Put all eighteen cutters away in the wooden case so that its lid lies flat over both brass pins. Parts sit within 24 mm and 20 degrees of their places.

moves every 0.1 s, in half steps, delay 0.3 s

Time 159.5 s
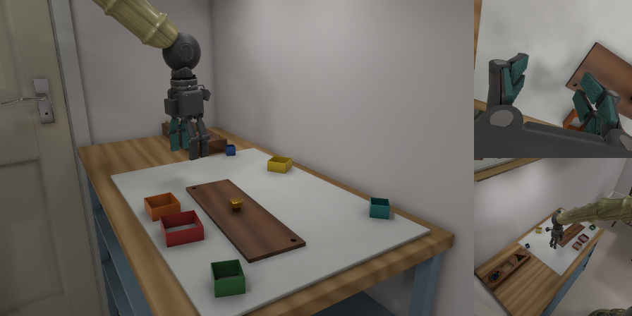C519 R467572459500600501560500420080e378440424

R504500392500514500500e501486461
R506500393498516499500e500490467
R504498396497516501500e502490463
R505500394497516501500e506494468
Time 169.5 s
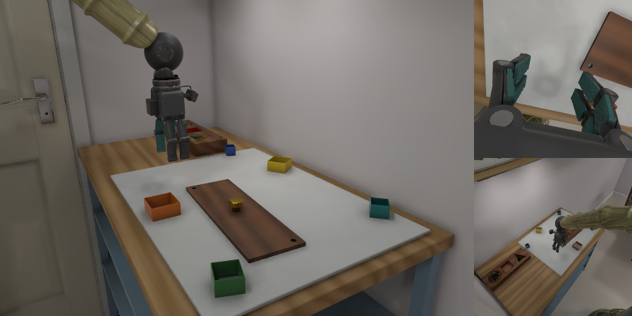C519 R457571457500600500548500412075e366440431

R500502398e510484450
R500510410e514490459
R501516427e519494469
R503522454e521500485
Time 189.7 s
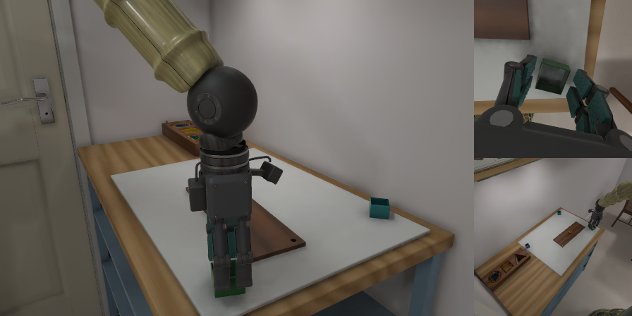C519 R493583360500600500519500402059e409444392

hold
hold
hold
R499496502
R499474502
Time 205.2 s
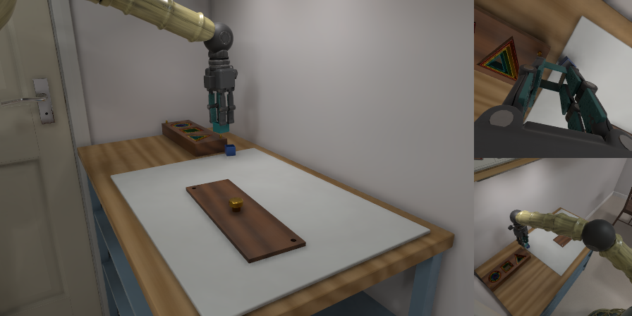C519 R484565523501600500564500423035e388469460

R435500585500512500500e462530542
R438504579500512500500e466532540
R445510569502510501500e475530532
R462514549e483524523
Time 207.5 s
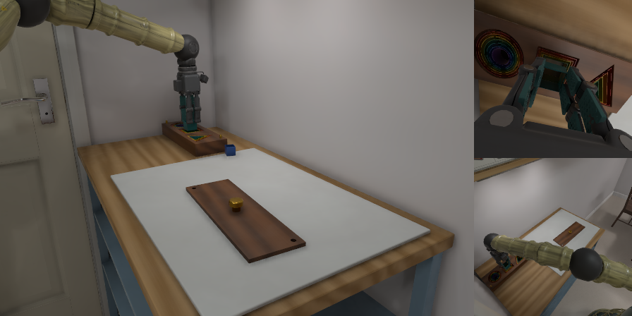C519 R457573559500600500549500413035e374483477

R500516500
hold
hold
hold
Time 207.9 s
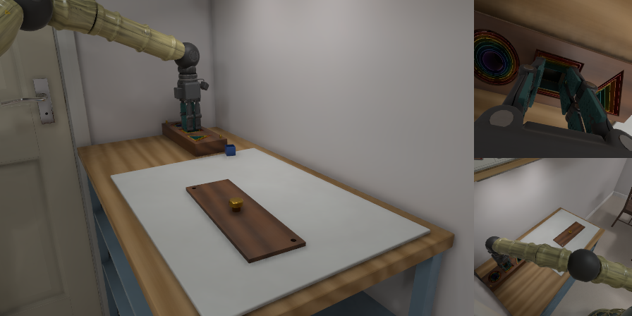C519 R457579559500600500549500413035e374485478

R500498500500500500514
R500500500500500500507
hold
hold
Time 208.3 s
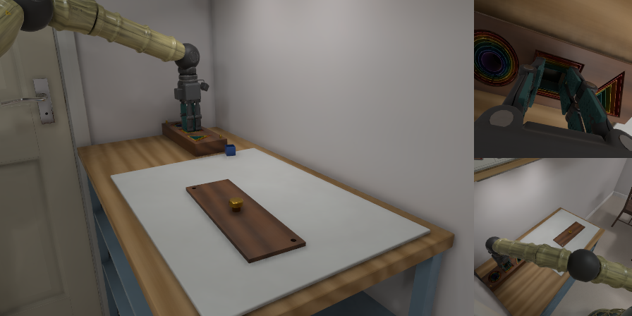C519 R457579559500600500549500413035e374486479

R499494497
R503474495
R510454488
R530456460500506500500
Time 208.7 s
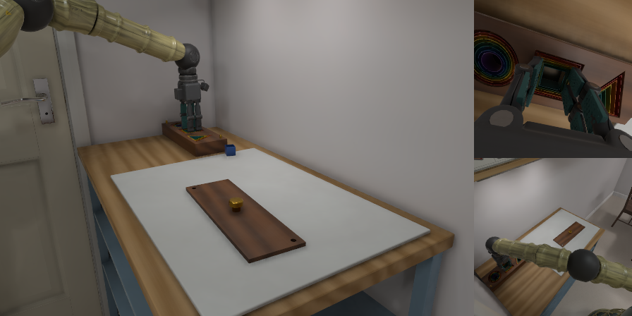C519 R457579559500600500549500413042e374486479

R550472432500510500500e513470475
R562486421500514500500e519474474
R562496421500518500500e525478475
R563498419500518500500e528480475
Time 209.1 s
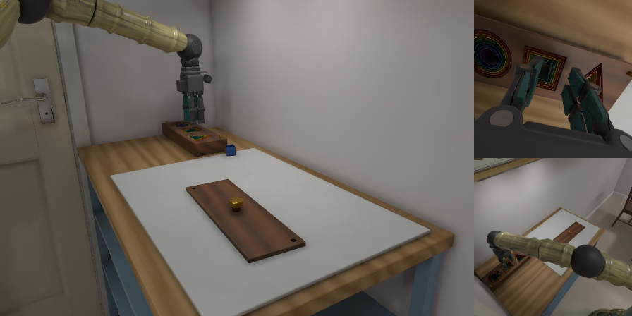C519 R462571552500600500547500412042e375482475

R564500417500516500500e529484476
R564500417500518500500
R559504421498518499500
R551510430498512499500
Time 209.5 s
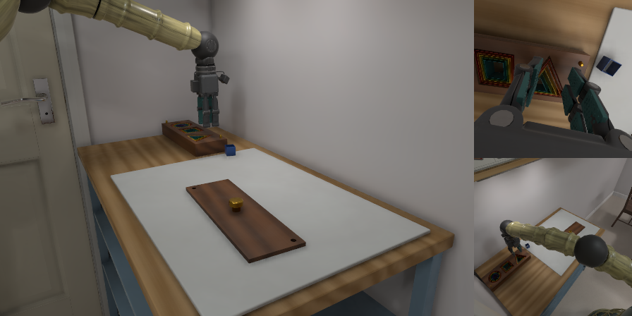C519 R476570535500600501535500406042e380476470

R542518444500508500500
R530522464
R513522482498502499500
R503514495
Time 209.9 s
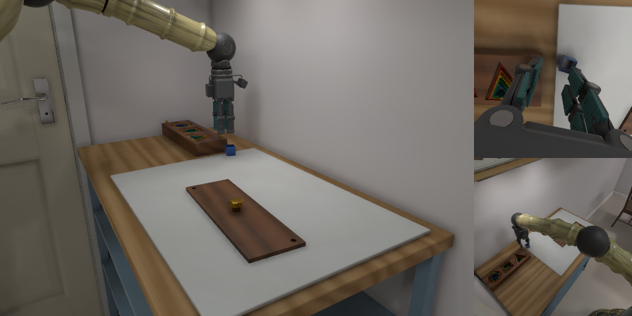C519 R488572518500600501525500403042e388474464

hold
hold
R501514498
R501532498
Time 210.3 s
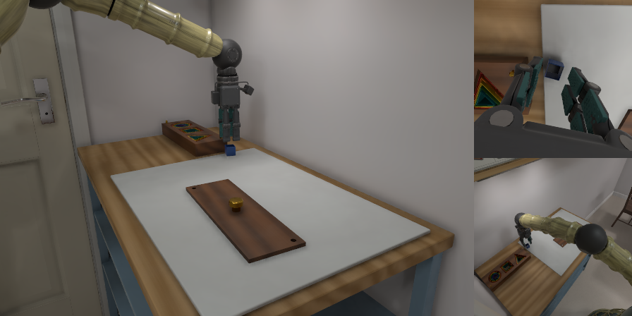C519 R491576515500600500523500403042e391474463

R501536498
R500526500
R500514500
hold
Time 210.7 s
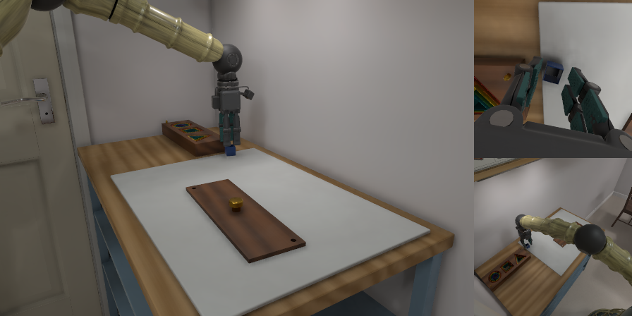C519 R492581514500600500523500403042e392476464

hold
hold
R497498501500500500482
hold
hold
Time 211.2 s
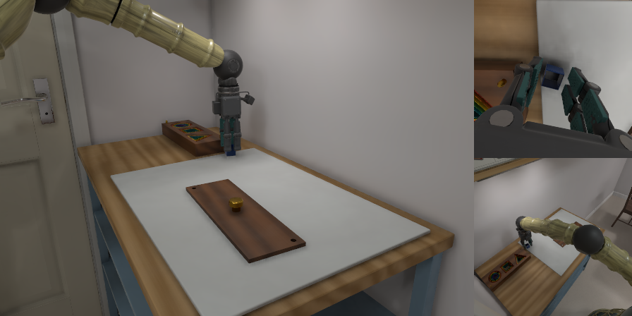C519 R492583514500600500523500403042e393477464

hold
R500486500e494500501
R500464500500500500496e490490496
R493440507e484480492
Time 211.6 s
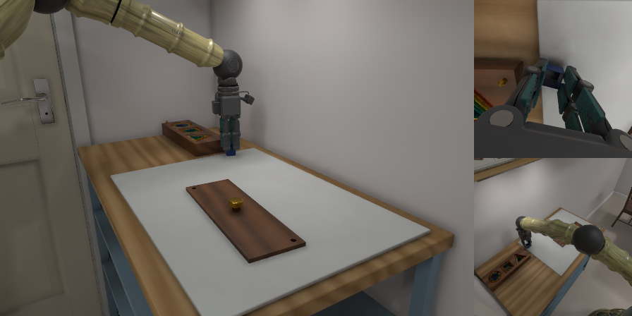C519 R492583514500600500523500403028e393477464

R483424520500496500500e476476492
R467432538500492500500e471482501
R451456559500488500500e466494512
R441480572500486500500
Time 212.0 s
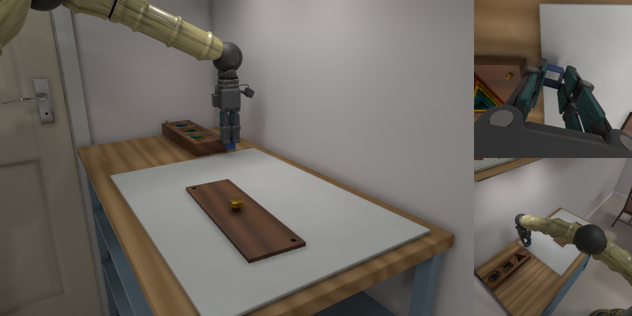C519 R492578514500600500523500403028e391475463

R438494577499486502500
R438498577499486502500
R438500577500484500500
R438502577502484501500
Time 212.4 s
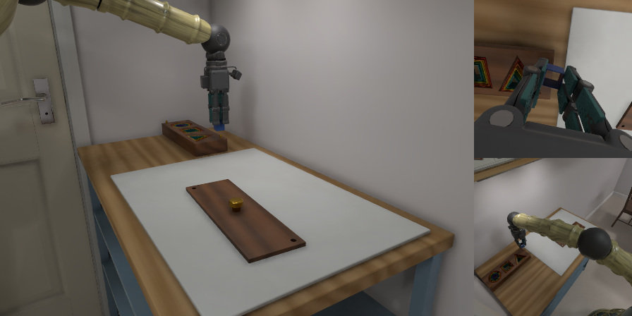C519 R482566527501600500531500405028e383473465

R439502575502484501500e472520525
R445504569502488501500
R451510559500492500500
R466514543500494500500
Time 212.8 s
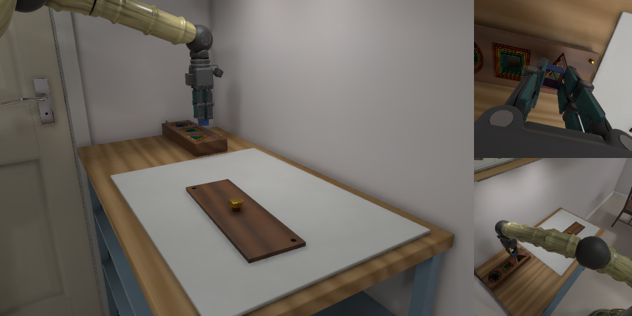C519 R468566544500600499542499409028e377476471

R480516525
R490514512
R495508504
hold
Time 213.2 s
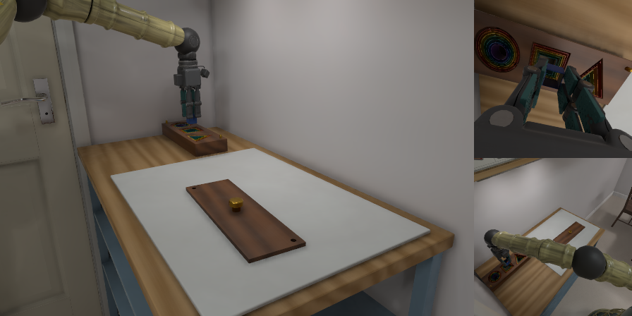C519 R458568557500600499549499413028e373481476

hold
hold
R500512500
R501524503
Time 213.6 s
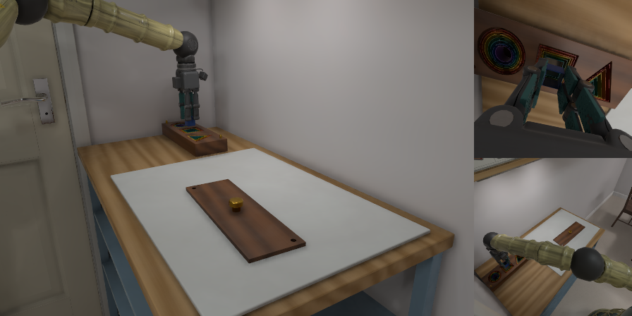C519 R456570558500600500549500413028e373482477

R501532503
R500530500
R498526499
R498522499
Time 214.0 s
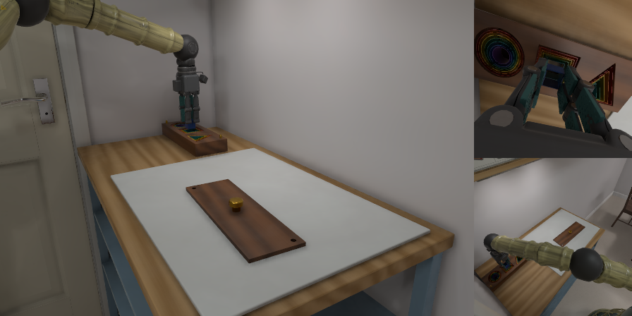C519 R457573559500600500549500413028e373483477

R500514500
hold
hold
hold
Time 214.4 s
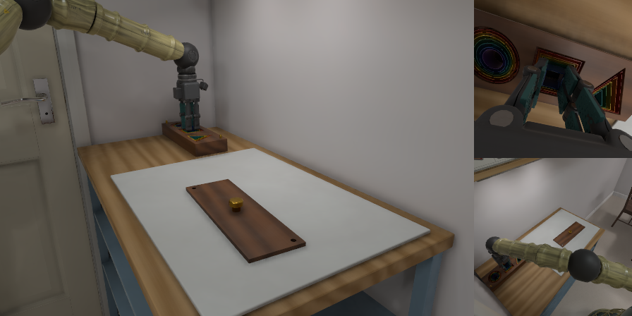C519 R456579558500600500549500413028e374485478

R500498500500500500516
hold
hold
R498500499
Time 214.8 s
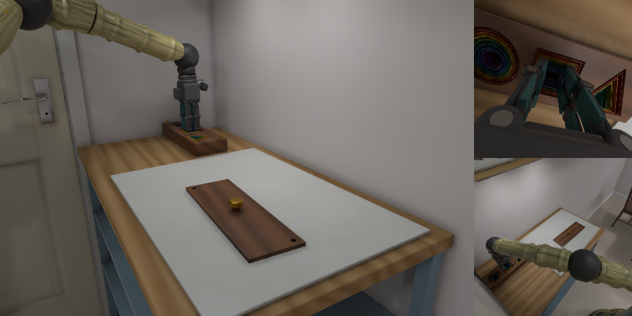C519 R457579558500600500549500413028e374485478

R498496499
R500476496
R503456483
R513456449e487460475
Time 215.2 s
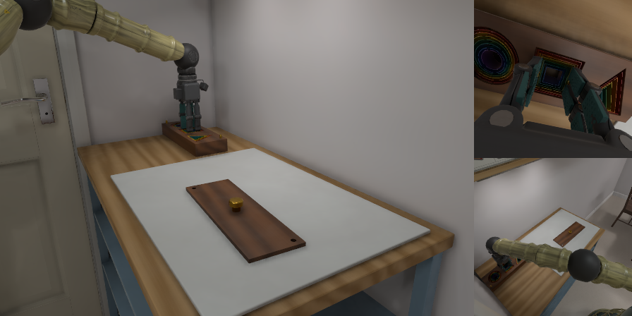C519 R456579558500600500549500413044e374485478

R523470418
R527486404500502500500
R527496401
R527498401500502500500
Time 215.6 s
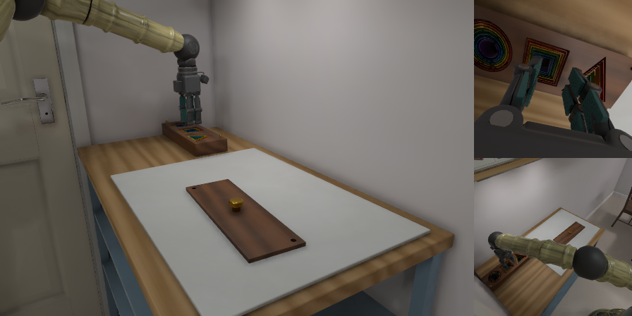C519 R459571551500600500549500413044e372480475

R527498401
R528498399e503466464
R529500400498502499500e505470465
R526500403e512468462
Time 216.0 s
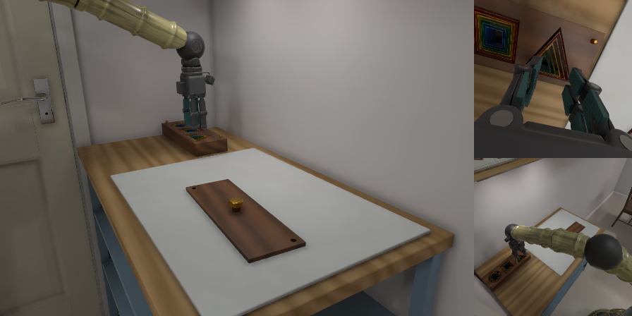C519 R465570529500600501548501412044e372468466

R527498401497502501500e516468460
R528498399e516472460
R527500401500502500500e517474458
R527498401
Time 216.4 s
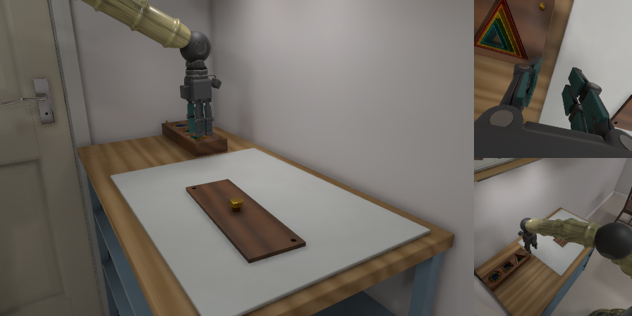C519 R470571510500600501547501412044e374460457

R527498401498502499500
R528498402
R528500402
R527498401499502502500
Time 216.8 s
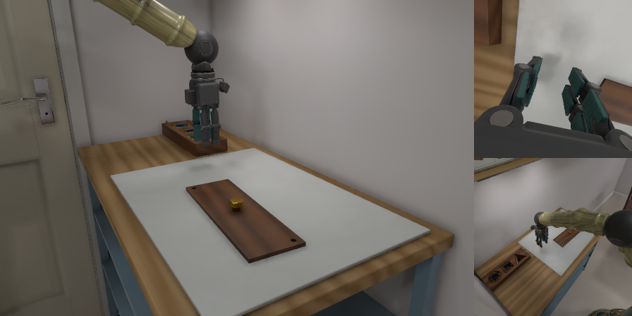C519 R477570485500600501546501411044e378454447

R528498399e523484460
R527498401498502499500e520486461
R526500403e523486456
R527498401498502499500e525486452
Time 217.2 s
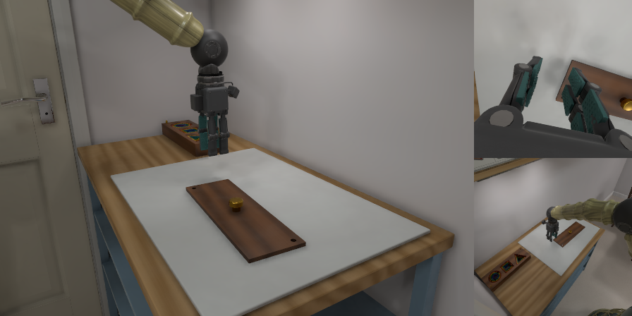C519 R483570463500600501545501411044e384449436

R528500399e527488453
R527502401e528492451
R526504405500502500500e527494453
R522510417e527498460
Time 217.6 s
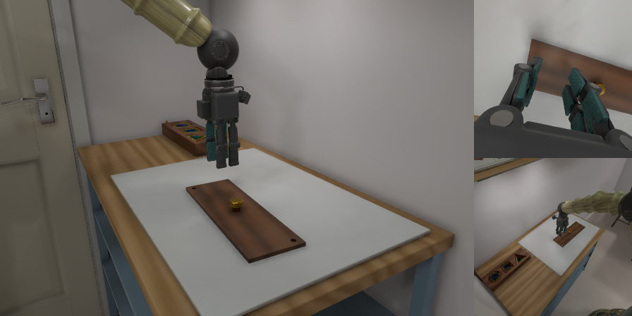C519 R489570440500600500544500410044e390445425

R518516433e526502469
R512522458e522506483
R506522480e518506495
R501514494e509504501
